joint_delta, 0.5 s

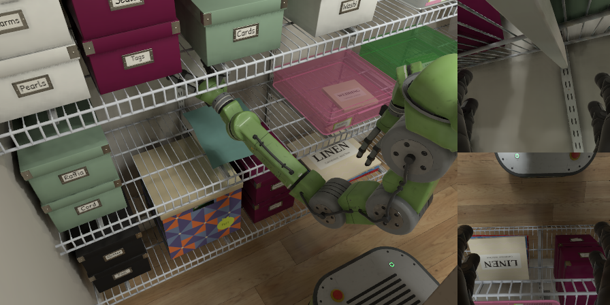R joints -31 -57 92 83 105 165 46, 312 -58 738, 0 0 -100, 0 100 0, 126, tips 18 -74 147, 18 74 147, -18 74 147, -18 -74 147. L joints 20 -3 38 75 105 -6 -22, 699 398 960, 90 23 36, 32 -93 -19, 126, tips 18 74 147, 18 -74 147, -18 -74 147, -18 74 147. Torso joints 498. Camera -180 716 1532, 63 -32 -71, -46 -89 0

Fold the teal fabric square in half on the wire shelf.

R500490515492508492508500 L567548528373428146834500m500500500r500500500 T497
